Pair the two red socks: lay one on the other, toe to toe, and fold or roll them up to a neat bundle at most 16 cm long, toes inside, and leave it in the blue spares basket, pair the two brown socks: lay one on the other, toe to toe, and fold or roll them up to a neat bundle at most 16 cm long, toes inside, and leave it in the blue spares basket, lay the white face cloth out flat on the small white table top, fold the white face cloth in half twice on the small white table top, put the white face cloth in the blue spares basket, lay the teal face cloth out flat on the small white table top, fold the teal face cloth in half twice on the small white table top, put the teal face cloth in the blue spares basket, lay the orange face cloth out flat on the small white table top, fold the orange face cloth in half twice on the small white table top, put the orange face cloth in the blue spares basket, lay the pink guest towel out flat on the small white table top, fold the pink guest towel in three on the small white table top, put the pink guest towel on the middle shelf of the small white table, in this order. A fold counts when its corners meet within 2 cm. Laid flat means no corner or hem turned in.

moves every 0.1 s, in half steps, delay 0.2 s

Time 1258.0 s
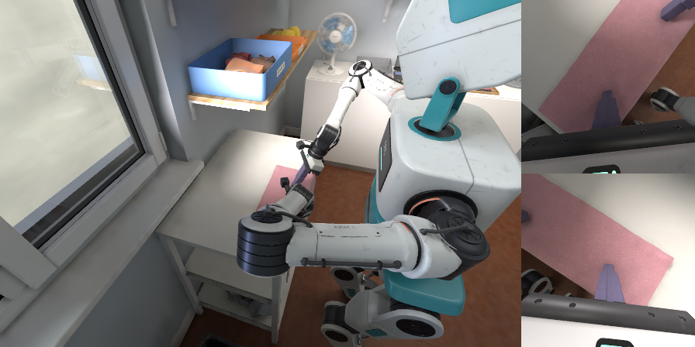C541 R529687445463593499488496599000e596596504 L514690393485595527589501545000e500588311

hold
hold
hold
hold
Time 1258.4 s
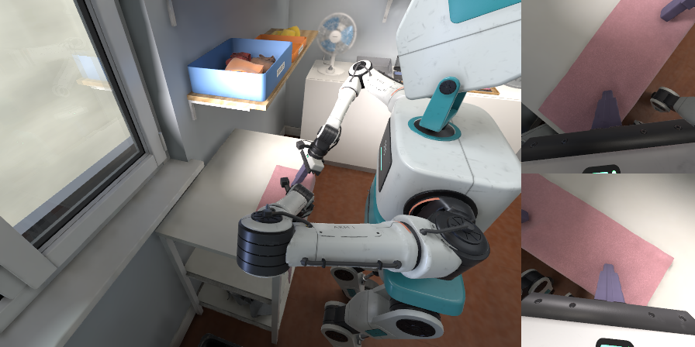C541 R529687445463593499488496599000e596596504 L514690393485595527589501545000e500588311

hold
hold
hold
hold
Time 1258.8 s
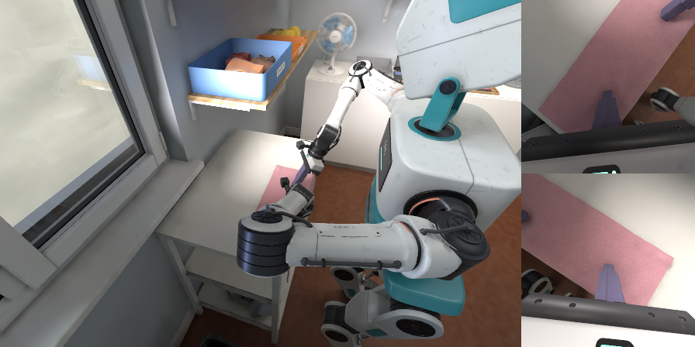C541 R529687445463593499488496599000e596596504 L514690393485595527589501545000e500588311

hold
hold
hold
R490502503 L492502503
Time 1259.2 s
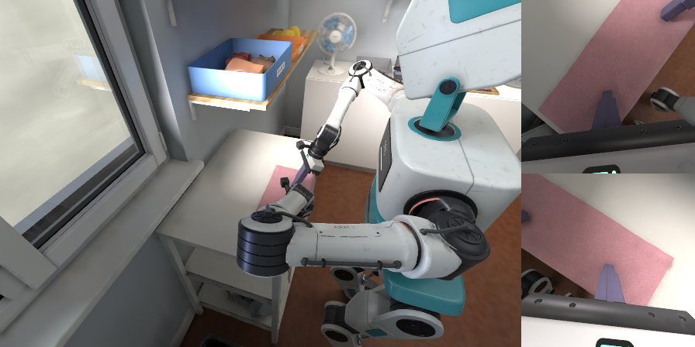C541 R529687445463593499488496599000e596596504 L514690393485595527589501545000e500588311

R479502506 L479502506
R473502509 L471502509
R471502509 L471502511
R471500511 L471502511
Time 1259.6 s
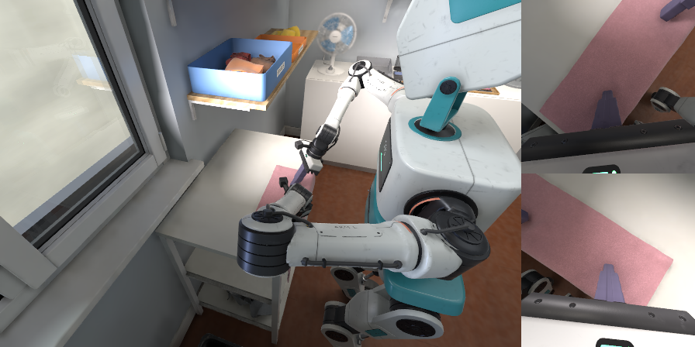C541 R527687446463593499488496599000e595596504 L512690393485595527589501545000e500588311

R471500511 L471502509
R469502511 L471500509
R469500509 L469500511500500502500
R471500509 L471502511
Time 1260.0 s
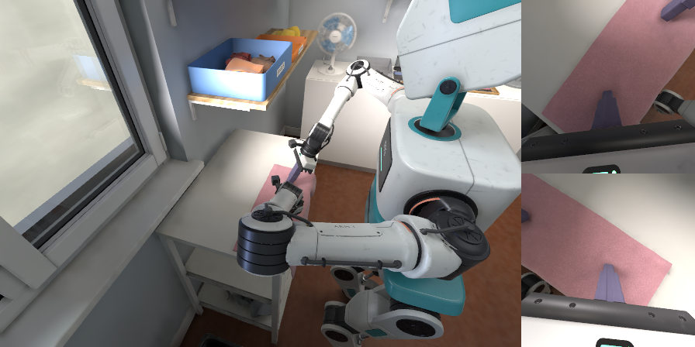C541 R522687448463593499488496599000e593596503 L507690395486595527589501545000e500588311

R473502509 L473502509
R473502509 L473502507
R473500509 L473502509
R473502509 L471502509
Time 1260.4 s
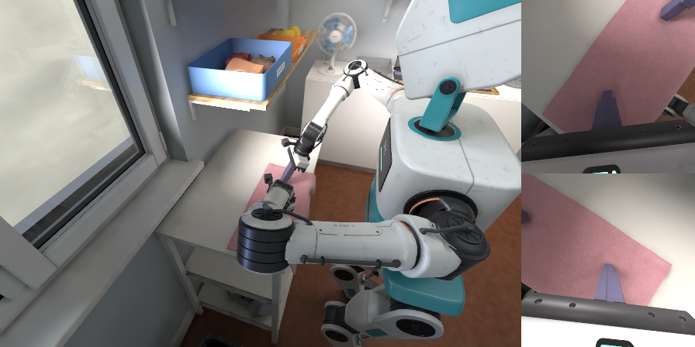C541 R516687450463593499487496599000e590595502 L501690397485595527589501545000e500588312

R471502509 L471502509
R473502507 L473502509
R473502509 L473502509
R473502509 L473502509
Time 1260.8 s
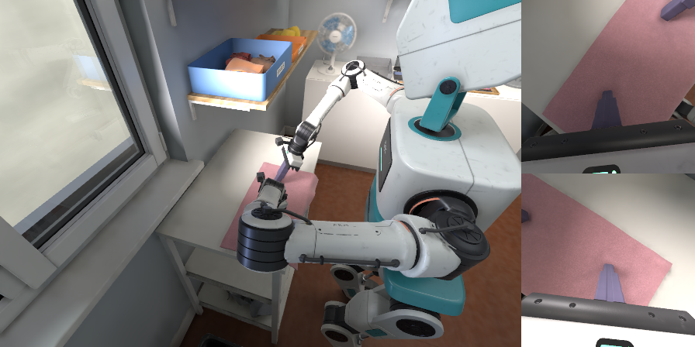C541 R510687452463593499487496599000e587595501 L495690399485595527589501545000e500588313

R473502509 L473502509
R475502507 L475502509
R475502507 L475502509
R483502506 L481502506
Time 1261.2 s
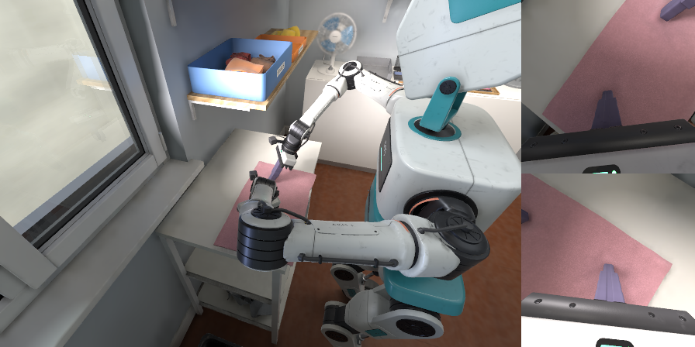C541 R504687454463593499488496599000e584595500 L489690401485595527589501545000e500589314

R492502503
hold
R500502500
hold
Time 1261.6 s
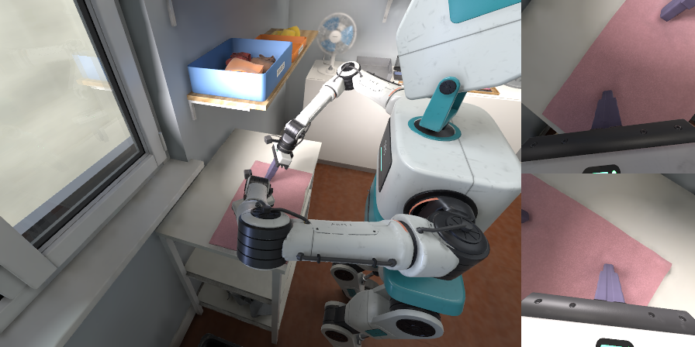C541 R501687455463593499487496599000e583595499 L486690403485595527589501545000e500590315

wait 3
R498502502 L496502500
R494502503 L490502501
R487502505 L485502504
R485502506 L483502504
R485502506 L483502504
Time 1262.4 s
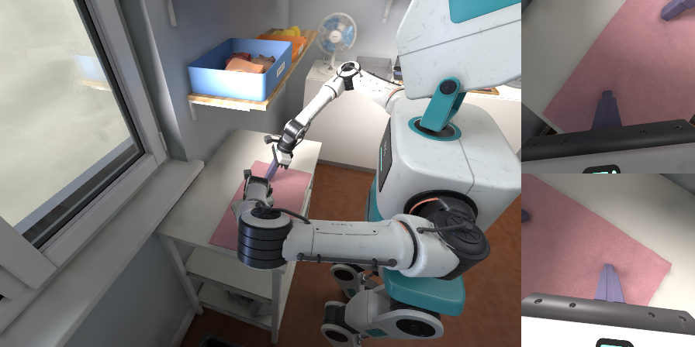C541 R500687455463593499488496599000e582595499 L485690403485595527589501545000e500590315

R487502507 L483502504
R489502505 L487502505
R494502503
L498502502
